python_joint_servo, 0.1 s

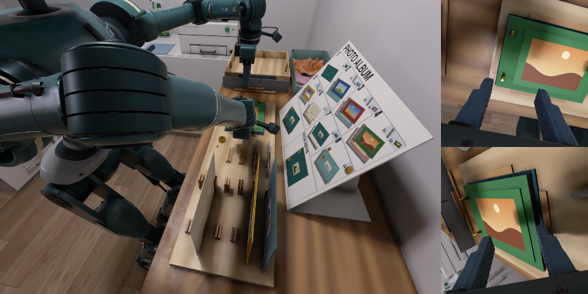R joints 107 6 -130 91 -5 15 14, 442 140 906, -1 75 -66, 1 -66 -75, 50. L joints 92 63 -82 109 -86 99 -133, 426 293 982, 0 0 -100, 1 -100 0, 50. Torso joints 359. Base. Camera 476 -388 1316, -15 69 -71, 98 20 -2
right.servo_j([1.876, 0.101, -2.261, 1.589, -0.088, 0.266, 0.247])
right.gripper.move(0.050)
left.servo_j([1.600, 1.095, -1.424, 1.906, -1.497, 1.731, -2.316])
left.gripper.move(0.050)
torso.move(0.359)
base.move(0.000, 0.000, 0.000)

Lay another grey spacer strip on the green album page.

right.servo_j([1.939, 0.108, -2.285, 1.604, -0.108, 0.309, 0.242])
right.gripper.move(0.044)
left.servo_j([1.601, 1.095, -1.423, 1.905, -1.496, 1.732, -2.317])
